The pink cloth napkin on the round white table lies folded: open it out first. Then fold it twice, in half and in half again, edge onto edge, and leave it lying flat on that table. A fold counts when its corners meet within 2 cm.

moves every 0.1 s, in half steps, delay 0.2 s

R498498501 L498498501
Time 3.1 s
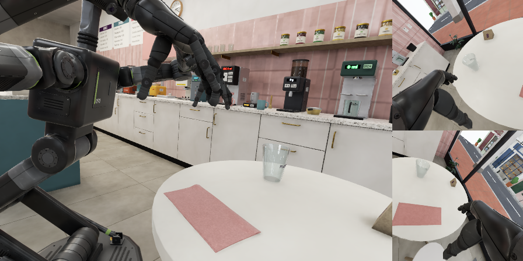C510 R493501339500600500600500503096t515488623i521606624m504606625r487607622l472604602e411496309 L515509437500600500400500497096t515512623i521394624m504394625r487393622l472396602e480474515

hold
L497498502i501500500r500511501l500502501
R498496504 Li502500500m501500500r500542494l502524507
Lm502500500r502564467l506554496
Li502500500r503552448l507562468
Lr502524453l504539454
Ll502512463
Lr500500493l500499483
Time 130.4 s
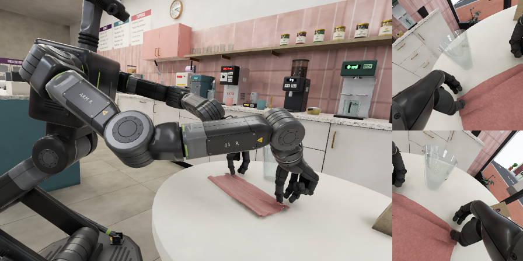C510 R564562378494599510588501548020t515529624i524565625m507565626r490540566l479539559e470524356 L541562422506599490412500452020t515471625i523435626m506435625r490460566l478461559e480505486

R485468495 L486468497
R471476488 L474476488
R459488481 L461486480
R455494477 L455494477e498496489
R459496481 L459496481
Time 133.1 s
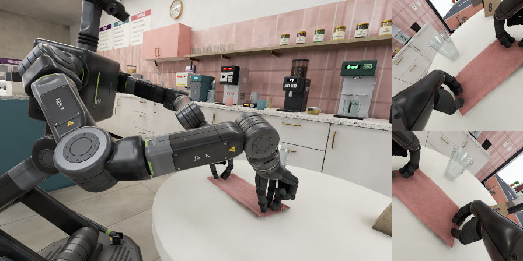C510 R549565369503600502578497562012t515534624i524560625m506561625r490540566l479539560e456532342 L525565414503600501405503468012t515466624i523439625m506440625r490460566l479461560e478508482

R503498505t500475499i500517500m500517500 L505498504t501526499i500483500m500483500
R502498503t500472498i500518500m500518500 L505500504t501529498i500482500m500483500
R502498503t500471497i500518500m500518500 L503500505t501531496i500482500m500481500
R503498505t500475496i500514500m500514500 L503500505t500525496i500487500m500485500
R503498505i500510500m500508500 L505498504t500516497m500492500
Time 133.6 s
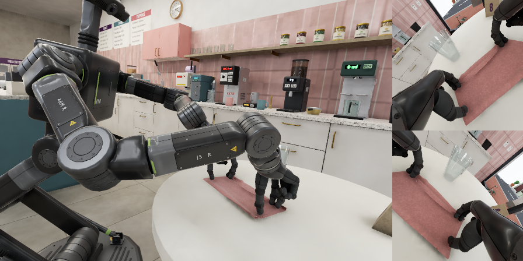C510 R551565370503600502578497562061t516505623i524581625m506581625r490540566l479539560e457532343 L526565414503600501405503468061t516495624i523418626m507418625r490460566l479461560e478508482

R501496506t500503501 L505496504t499497502m500497500
R501496506t499510504i500499500m500499500 L502496503t499488504i500502500m500503500
R504496507t500517505i499495500m500495500r500500499l500500499 L502496503t499480504i500505500m500506499r500500498l500500498
R504496507t500519503i499492500m500492499r500500497l500500497 L505498504t500478502i500508500m500509499r500500497
R503498505498500501500t501519502i499492501m500492500l501500497 L505498504t500481501i500507500m500508499l501500497
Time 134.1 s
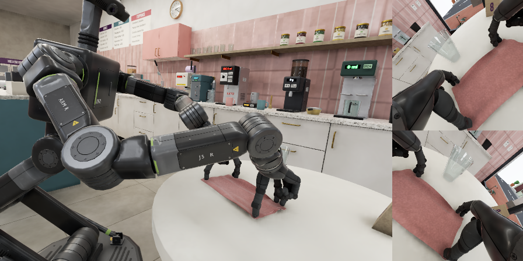C510 R552565371503600502578497562083t515494623i524592626m506591625r490540566l479539560e458531344 L528565415503600501405503468082t515506624i523409626m507409625r490460566l479461560e479508482

R502500503t500512500i500494500r500500497 L505500504t500489500i500505500r500500497l501499497
R503500505t500505499m500497500r500500497l501501498 L505500504500500500500i500504500m500505501r500500497
R503500505t500501499i500498499m500498500l501500498 L505500504i500504500r500500497l500500498
R503500505t500501500i500497500m500496500r500500497l500500498 L505500504500500500500m500504501r500500497l500500498
R503498505t500501500i500496500m500496500r500501498l500501498 L505500504i500503500m500503500r500499499l500499499
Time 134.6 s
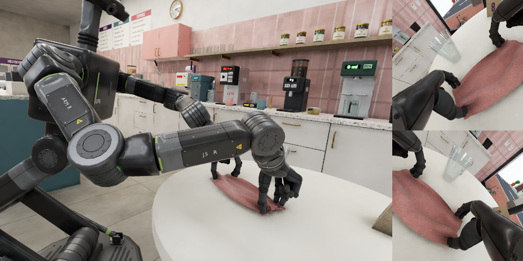C510 R553565372502600501578498562056t515512625i523582626m506582625r490540562l479540556e460531346 L529564415503600501405503468053t515487625i523418626m507419625r490460561l479460555e479508482

R503498505l500501499 L505500504i500503500m500503500l500499500
R503500505m500498500r500501501l500500501 L504500502r499499502l500500502
R503498505r500500502l500499502 L502500503
R503498505r500500503l500499503 L502500503i500501500m500501500r500500503l500501502
R503500505i501499500 L505500504l500501502
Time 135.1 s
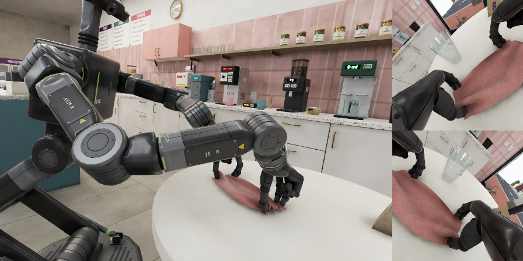C510 R555565373502600501578498562052t515512625i523578626m506577625r490541561l479540555e461530347 L531565416502600501405502468049t515487625i523423626m506423625r490459561l479460555e479508482

R503498505r500500502 L505500504
R503498505l500500501 L505500504r500500501
Ri500499500m500499501r500500502 Li500501500m500501500r500500501l501500501
hold
Rm500499500l501500501 Lt500498500r500500501
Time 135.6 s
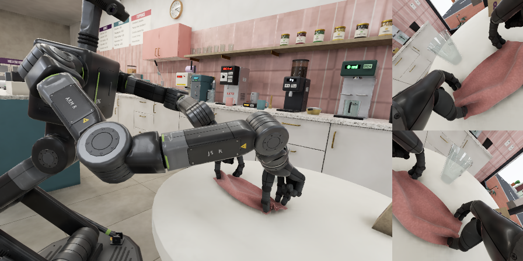C510 R556565374502600501578498562051t515511625i524577626m506577625r490540564l478539558e462530348 L533565416502600501405502468048t515487625i523424626m506425625r490459564l479461558e479508482

hold
R498496501i500499500m500499500 L497496502
R497480502 L497482502
R496464500 L497464499i500501500m500501500
R488460496t500502500 L488462496l500500501
R480468491t500498500i500507500m500508500r500500501l500500501 L479470492t500503500i500494500m500493500r500500502
R484482493t500492500i500513500m500513500 L484482493t500509500i500488500m500487500l500500501
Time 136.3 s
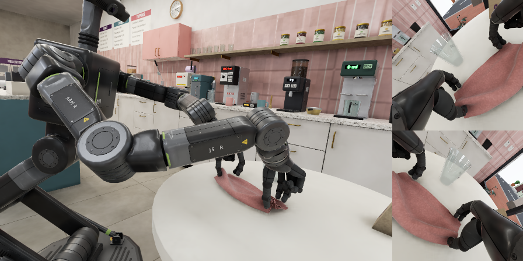C510 R555559373502600501578497562049t515512625i524576626m506575626r490541565l479539558e462529346 L532559416503600501405503468045t515485625i523425626m506426625r490459564l479461558e479505483

Rt500489500i500515500m500515500 Lt500513500i500484500m500484500l500500501
Lm500489500
Lm500494500
hold
L497498502
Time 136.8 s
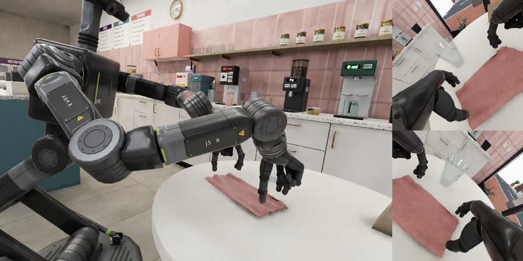C510 R553557372502600502578497562074t515503625i524592626m506591626r490541566l479539559e461528345 L530557415503600501405503468074t515498625i523409626m506409625r490459566l479461560e479505482

hold
L497498502
L497498502
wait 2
R492492505500510500500t500505500i500495500m500495500 L483488511e504492510
R486486509498520501500t500510500i500490500m500489500 L467480519e508488524
R483482511498528501500t500511500i500489500m500488500 L457472525
R481484514499532503500t500511500i500489500m500488500 L450470526
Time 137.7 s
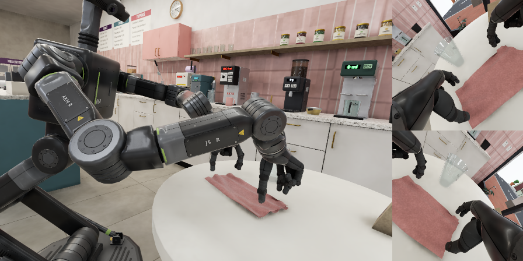C510 R552556373502600501583498556066t515506625i524587626m506587626r490541566l479539559e459529343 L526555416503600501405503468076t515499625i523408626m506408625r490459566l479461560e480503485

R480484517499534503500t500510500i500488500m500488500 L450468529
R480486517499534503500t500509500i500493500m500494500 L452470533
R480490517498534501500t500507500i500494500m500495500 L457474534e506482532
R481494519498534501500t500503500 L459474535e506464532
R481496522500534500500t500500499m500498499 L460476537e506460532
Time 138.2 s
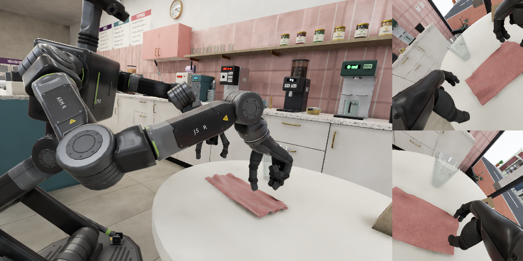C510 R547553377500600500596500527037t515521625i524573626m506572626r490541566l479539559e456532342 L514548424503600500405503468076t515499625i523408626m506408625r490459566l479461560e482501496

R480494524500534500500t500505499i499496499m500496499r500500499l500500499 L459478540e504458533
R481496526500534500500t500501500i500499500m500500499r499500500l500500501 L461480543e502458537
R482496528500534500500m500501500 L464478544e499452536
R480498529498534501500r500500501l500500501 L465480546e496456535
R480496529498534501500i500501500 L467480545e495452536
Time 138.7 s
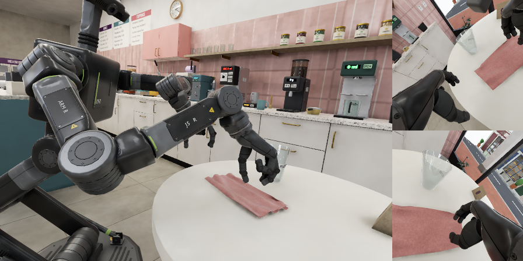C510 R542552383500600500600500495032t515523624i524570626m506570625r490541566l479539560e456535346 L503543435503600500405503468076t515499625i523408626m506408625r490459566l479461560e483489506

R481496531500534500500 L468482544e493464535
R481498531500534500500 L470484542e493478535
R481498533500534500500 L472484541e491472531
R480498536500534500500 L475484539e490464532
R480498536498534501500 L476484537e486456527
